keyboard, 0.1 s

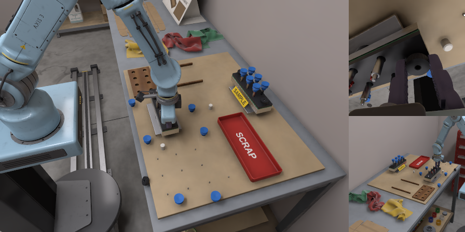R -30 587 544, 0 100 0, 4 0 -100, 26. Base. Camera 683, -1 73 69, 100 2 0

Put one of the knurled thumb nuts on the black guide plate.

> d3 s1 e13 x9
